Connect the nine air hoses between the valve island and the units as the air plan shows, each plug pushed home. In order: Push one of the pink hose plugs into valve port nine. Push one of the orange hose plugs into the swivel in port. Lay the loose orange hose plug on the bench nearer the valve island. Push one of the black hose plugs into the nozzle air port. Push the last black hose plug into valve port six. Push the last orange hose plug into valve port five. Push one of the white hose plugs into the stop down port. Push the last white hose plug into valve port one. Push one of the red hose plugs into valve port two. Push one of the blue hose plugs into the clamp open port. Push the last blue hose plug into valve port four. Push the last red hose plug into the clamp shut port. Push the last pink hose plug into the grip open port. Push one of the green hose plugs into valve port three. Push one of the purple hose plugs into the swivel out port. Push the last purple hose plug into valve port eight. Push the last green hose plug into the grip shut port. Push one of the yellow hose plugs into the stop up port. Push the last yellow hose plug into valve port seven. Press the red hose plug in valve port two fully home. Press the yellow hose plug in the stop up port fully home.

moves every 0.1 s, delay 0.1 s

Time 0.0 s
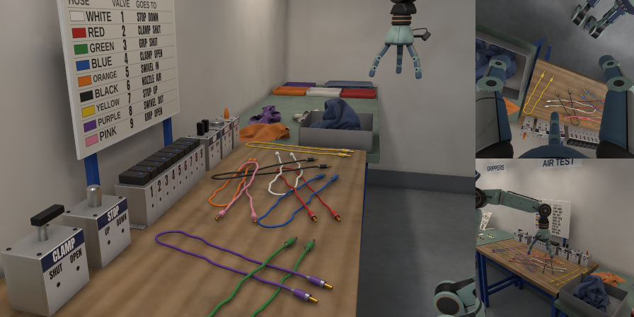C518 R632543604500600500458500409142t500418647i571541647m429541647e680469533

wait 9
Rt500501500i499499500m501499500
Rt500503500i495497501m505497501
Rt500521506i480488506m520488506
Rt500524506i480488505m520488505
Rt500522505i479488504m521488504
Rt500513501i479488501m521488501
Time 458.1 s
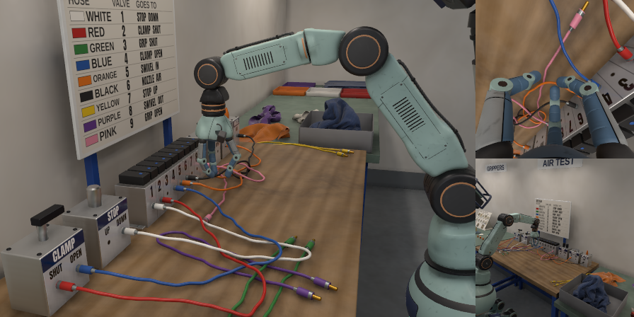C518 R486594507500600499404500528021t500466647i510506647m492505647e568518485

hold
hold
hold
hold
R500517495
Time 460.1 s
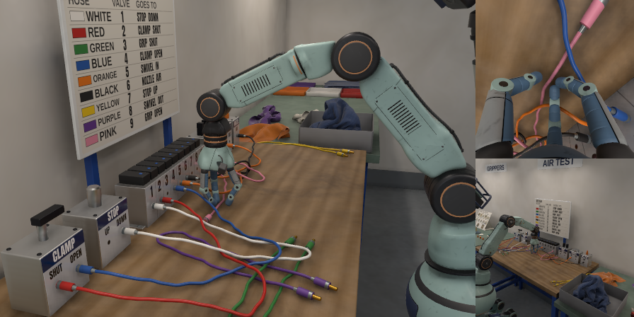C518 R486613505500600500404500529015t500470646i508504647m494503647e565520485

R500505500i495497500m505497500
R500506500t500504501i495497500
R501508500t500505500i494497499m506498499
Rt500505500i493497499
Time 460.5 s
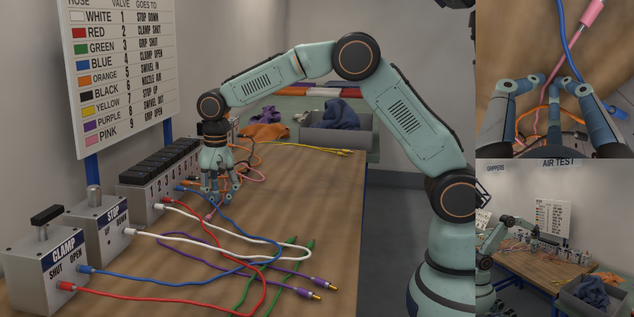C518 R486612506499600500404499529010t500475647i507503648m495501648e565520485

R502509500500500499500t500506500
Rt500505500i493498498m505499498
R502510500t500505500
Rt500506500
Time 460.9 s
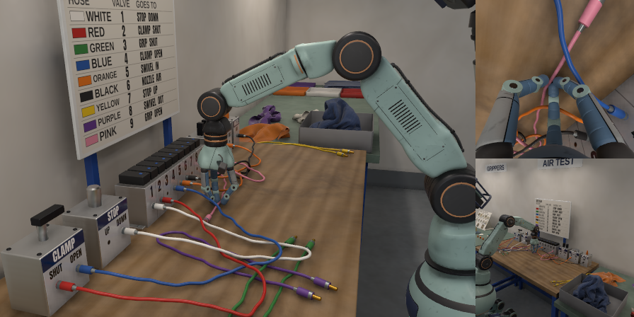C518 R486612505498600500404499529004t500481647i506502649m494501649e565520485

Rt500506500
hold
Rt500514493i480490487m520490487
Rt500525485i467482473m533483473
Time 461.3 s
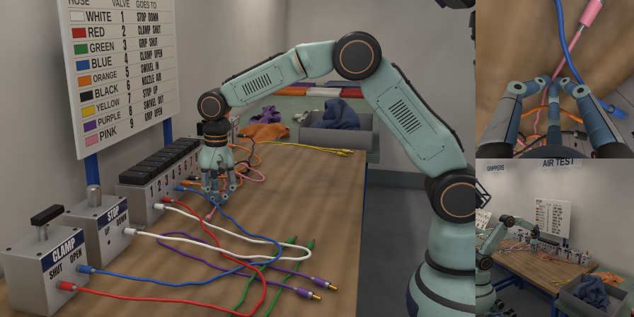C518 R486612505499600500404499529003t500484648i506502649m494501649e565520485

Rt500533477i460477458m540478458
Rt500532478
Ri460478459
Rm540479459
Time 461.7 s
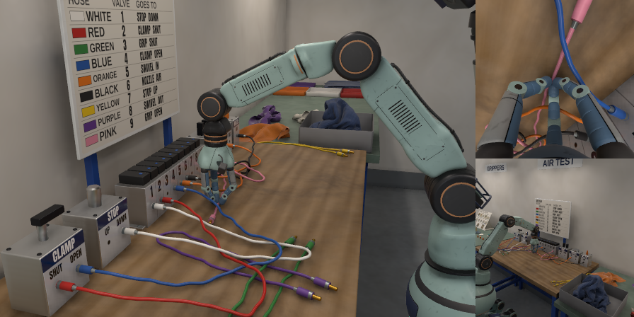C518 R486612506499600500404499529000t500486647i505501648m495501648e565520485

R503508500t500531479
R509505503
R517502507
R520498509
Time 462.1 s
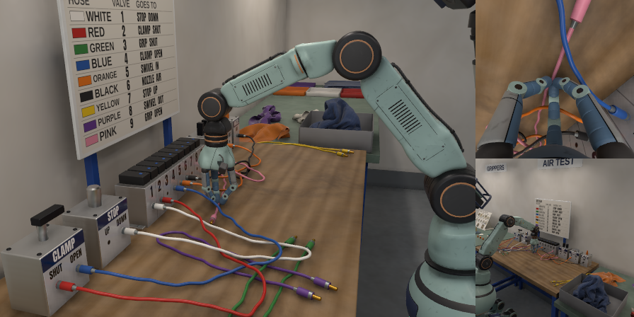C518 R488612506499600500404499529000t500486647i505501648m496501648e567519485

R520495509500499499500
R521494508500496499500
R523496507500493500500
R524497507500491500500
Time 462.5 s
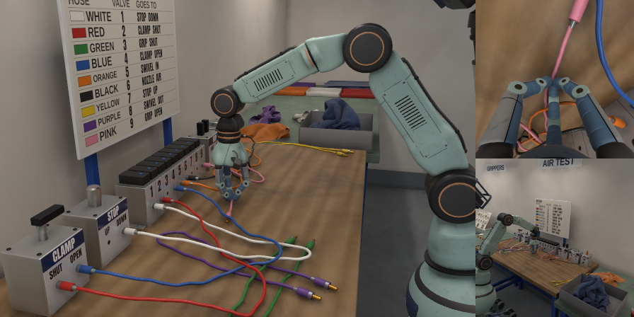C518 R497611510500600500403500525000t500486647i505501648m495500648e574514485

R524497507500491499500
R524497507500491499500
R524498506500490500500
R520497504501487500500
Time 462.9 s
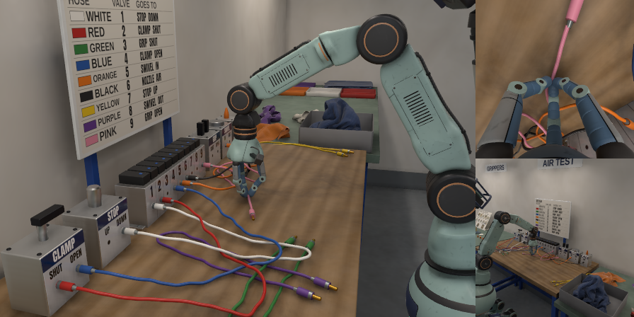C518 R508610513500600500401500511000t500486647i505501648m495500648e581510484

R516495501501485499500
R514495500500484499500
R514496500500483499500
R514495500500482500500
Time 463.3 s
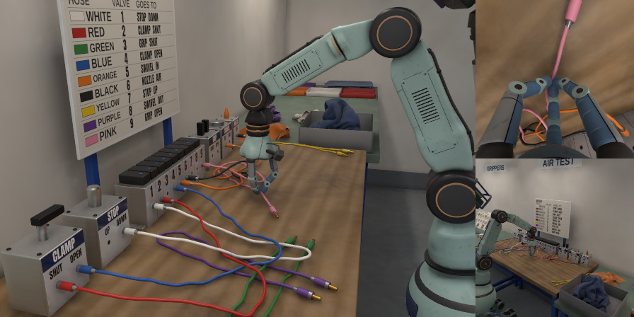C518 R515608514500600500401500488000t500486647i504501648m495500648e587507482

R514495499500483500500
R513495499500483499500
R513496499500483499500
R512499498500484500500
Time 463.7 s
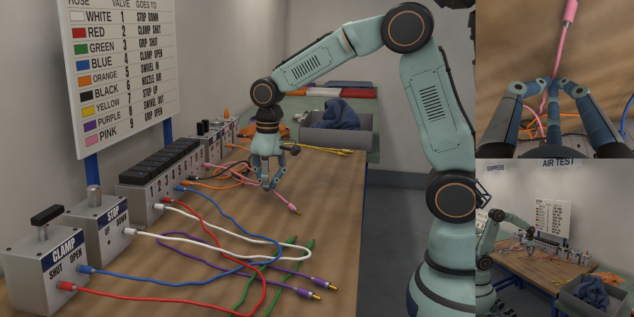C518 R520606513500600500406500466000t500486647i504501648m495500648e590506480

R512502496500485500500
R511503496500485499500
R511503496500485499500
R511503496500485500500
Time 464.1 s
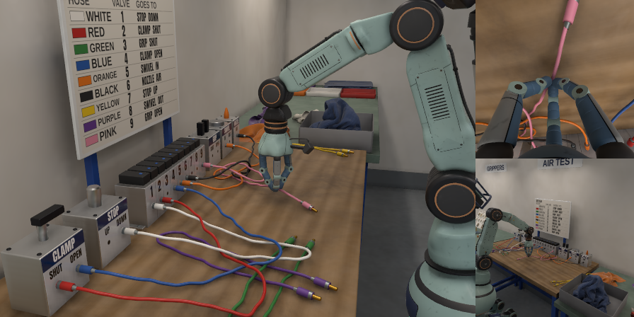C518 R526606512500600500418500442000t500486647i504501648m495500648e595504478

R511503495500485500500
R511503495500485500500
R510503496500486500500
R506502497500492500500
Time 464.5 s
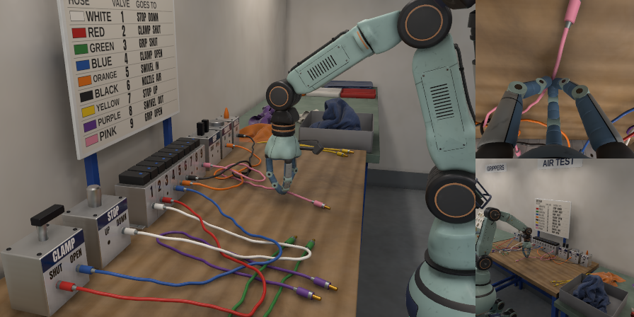C518 R530608510500600500432500427000t500486647i504501648m495499648e598503477

R502500499
hold
hold
R500505500
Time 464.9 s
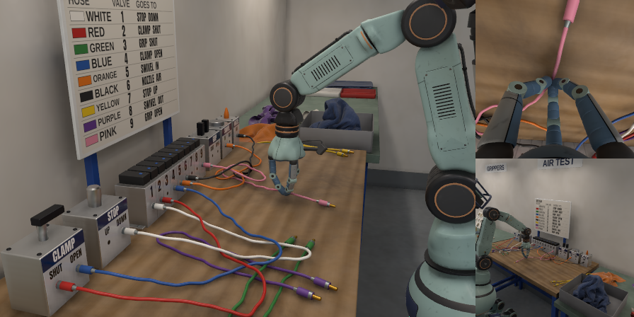C518 R531608510500600500437500422000t500486647i504501648m495499648e599503476

R500509500
R500507500
hold
hold
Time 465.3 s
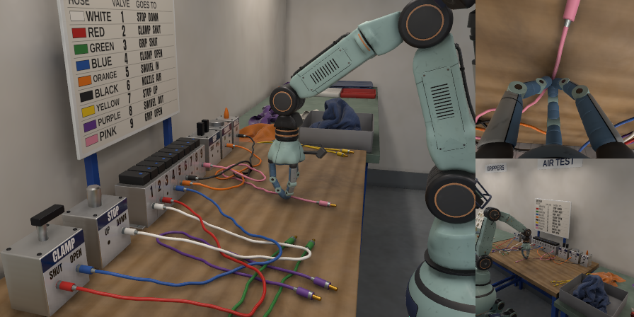C518 R531611510500600500437500422000t500486647i504501648m495499648e598503477

Rt500514491i473486477m528488477
Rt500486499i508506500m495507500
Rt500486499
Rt500484500i506506500m497506499
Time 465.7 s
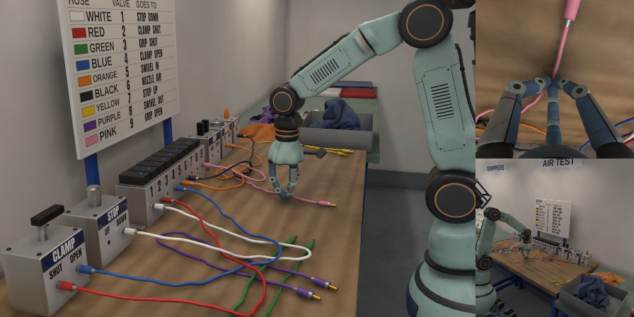C518 R531611510500600500437500422006t500480646i506501647m494500647e598503477

Ri502502500
hold
Rt500498500
hold
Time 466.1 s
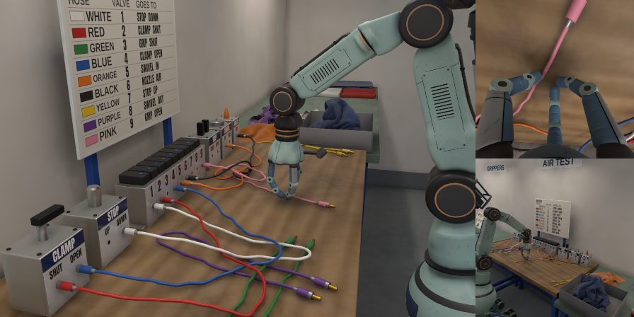C518 R531611510500600500437500422020t500467646i510506647m491505646e598503477

hold
R503492499
R506483498500502500500
R510475497501514502500
R513472496503527503500
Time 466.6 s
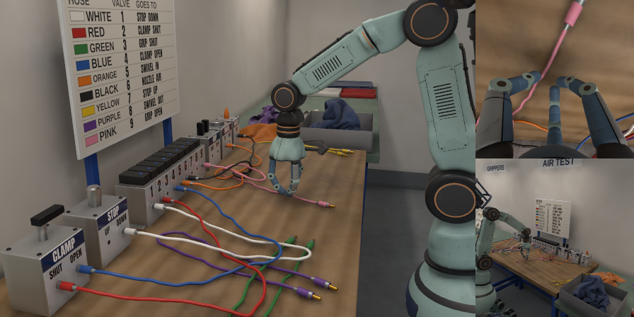C518 R533606509500600501434500425021t500466646i510506647m491505646e604501474

R513477496504534503500
R511485496504537503500
R509491497504537502500
R507493498505535501500
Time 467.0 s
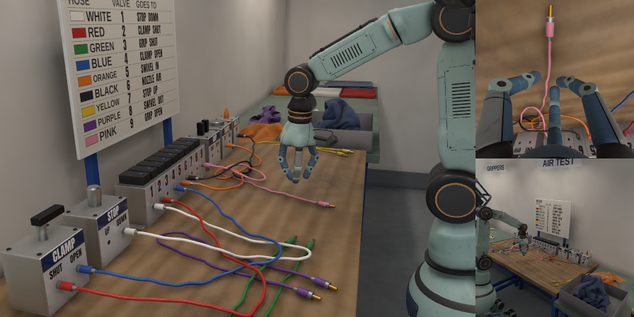C518 R538597508496600508406499467021t500466646i510506647m491505646e614500470

R507495498505535500500
R507496498505536500500
R507498499505536500500
R507499499505537499500
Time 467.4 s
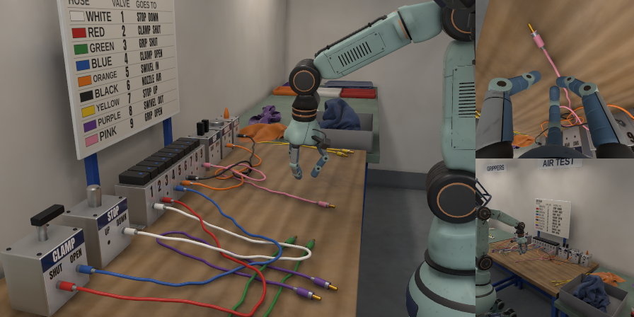C518 R541595507501599515401499513021t500466646i510506647m491505646e616500470

R507499499505538497500
R508500499505540496500
R508501499505540496500
R508502499505540495500
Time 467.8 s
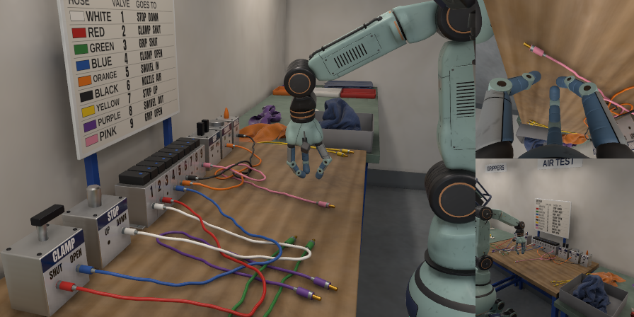C518 R546594507516597518429499570021t500466646i510506647m491505646e611500472

R508502499504540495500
R509503500503540494500
R509504500501540494500
R509505499501540494500
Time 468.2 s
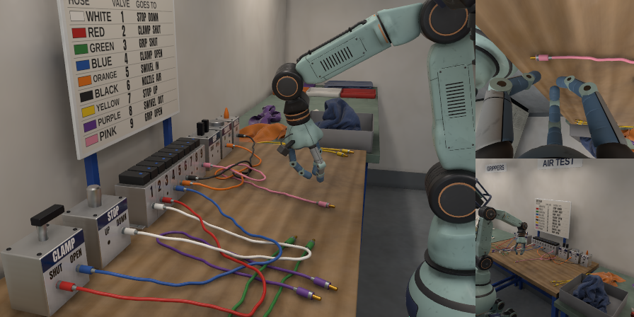C518 R550595506533594508481498598021t500466646i510506647m491505646e603502475

R509507499500540493500
R510509499499540493500
R509510499499535495500
R509512499499530496500
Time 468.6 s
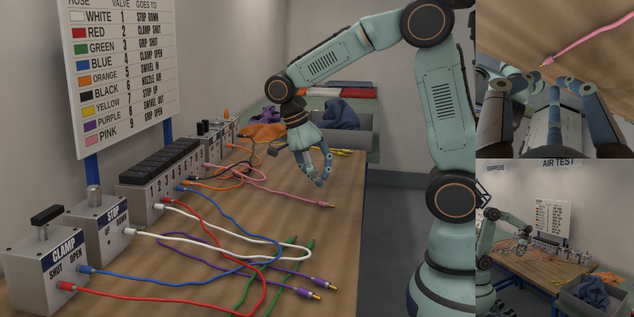C518 R554599505540591486539497592021t500466646i510506647m491505646e597503478

R507514498498519497500
R504514499499509499500
R501509499500503500500
hold
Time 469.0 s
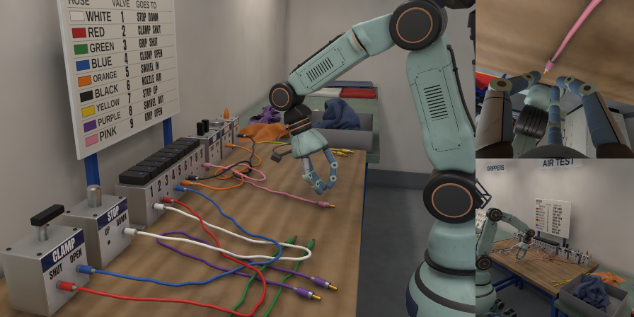C518 R556604504538589474560497580021t500466646i510506647m491505646e595504479

hold
hold
hold
R501509498498499498500
R501518497497498496500
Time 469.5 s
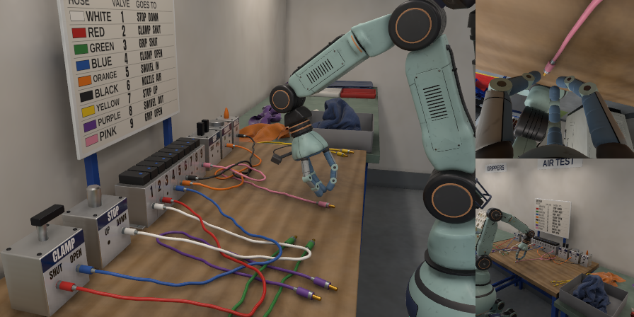C518 R557606504539588474560497580021t500466646i510506647m491505646e593505480

R500519498
R500514499
R500509499500500500500
R500505500
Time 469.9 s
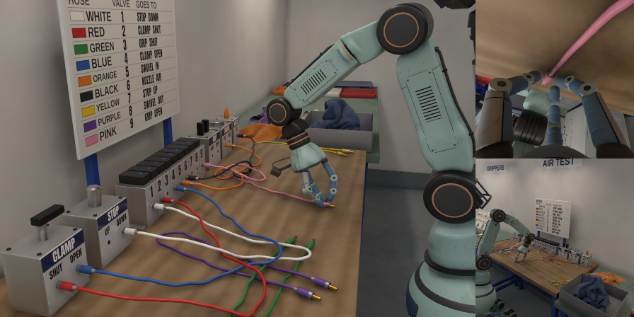C518 R557612503542587473559497581020t500466646i509505647m491505646e589506483

R500502500i502501500
Ri505501501
Ri507502502
Ri509503503
Rt500505500i500500501
R500501500t500512500
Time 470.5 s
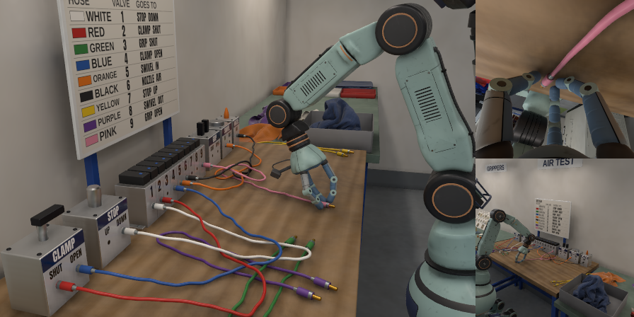C518 R557612503542587473559497581020t500466646i509506645m491505646e589506483

R500502500
R500503500t500512500
R500505500t500512500
R501507501t500512500
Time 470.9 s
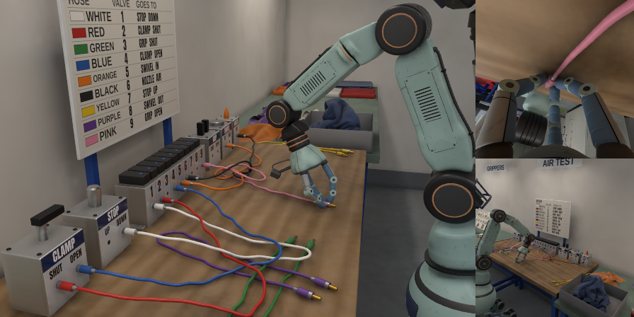C518 R556613503542587472559497581011t500478647i507506646m491505646e589507483

R502508501501500499500t500505497i495495497m508495496
R503509502t500516490i481487485m522487484
Rt500526483i471481473m531481472
Rt500528483i470481471m531482470
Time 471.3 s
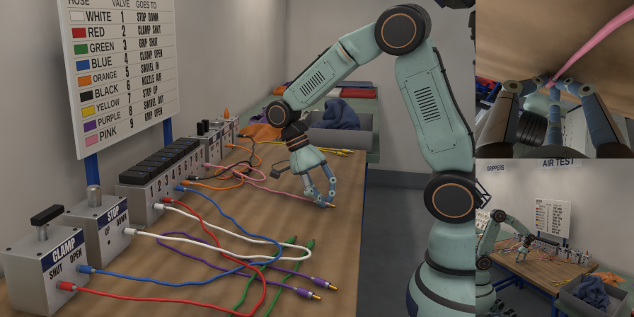C518 R556613502541586472559498581007t500480646i506505645m494504645e588507483

Rt500528483i470481471m531482469
hold
Ri470481471
Rm531481469
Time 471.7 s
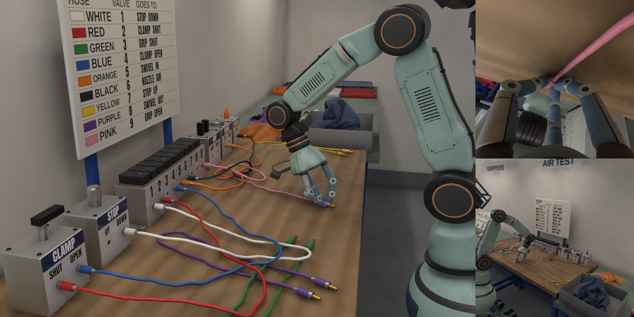C518 R556613503542586472559498581005t500481644i504504644m495504645e588507483

hold
R501505502
R501499505
R500491511501499499500
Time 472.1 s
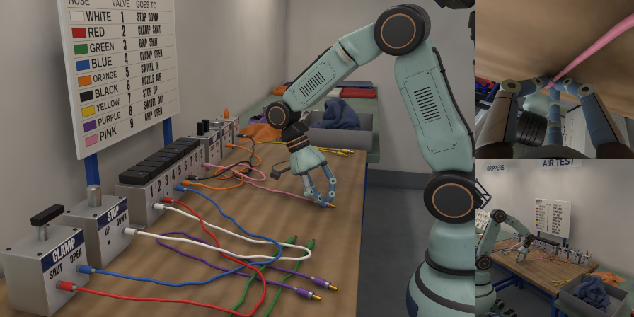C518 R556613503542587472559497581005t500482644i504505644m494504645e588507483

R496477521501491500500t500525486i473482474m530482472
R491468531501482501500t500519490i478485481m524486480
R487470535500473500500t500520490i477485480m525485479
R484477536500465500500t500523487i474483476m528483475
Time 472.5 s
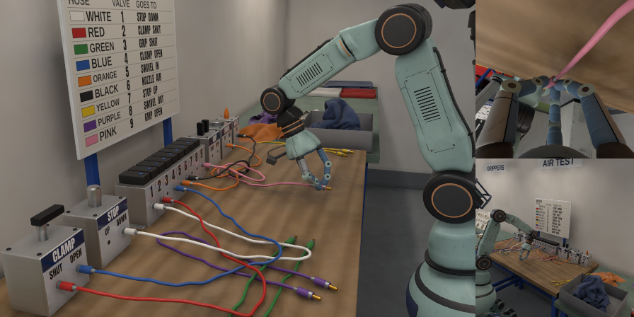C518 R553601516547587484537497593005t500481645i504505644m494504645e588507484

R484483533500461500500t500526485i472481472m530482471
R485486530500460500500t500527484i470481470m532481469
R485489529500461500500
R484491528500461500500
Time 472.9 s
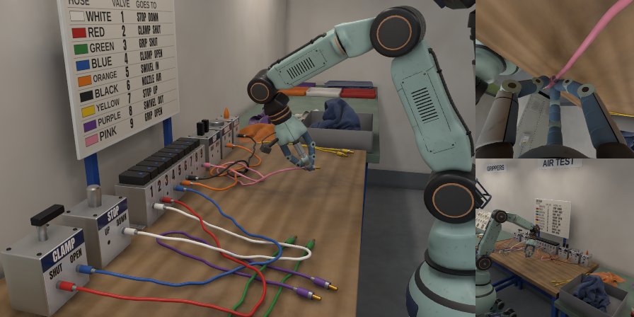C518 R547595530548587511480498598005t500482645i504505644m495504645e586508484

R485492526500461500500
R486493525500461501500
R486495525500461501500
R486496525501461500500
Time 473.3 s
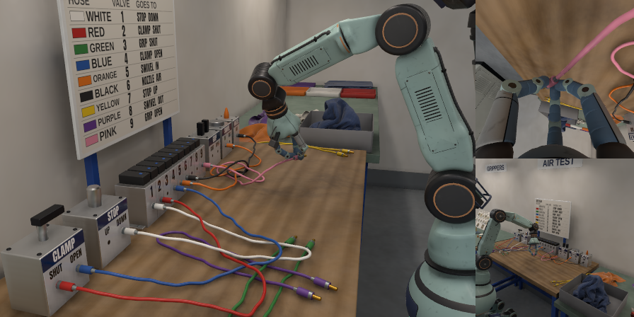C518 R540592542533588535429499571005t500482644i504505644m495504645e590506482

R486497524500462500500
R487497524500462501500
R487498524500463501500
R488498523500465500500
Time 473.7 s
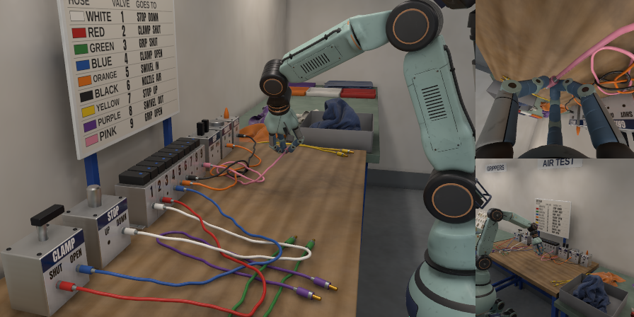C518 R533591553510588547402499522005t500482644i504505644m495504645e595504480

R488499521500468500500
R489501519500470501500
R490501518500473501500
R491500517500475500500
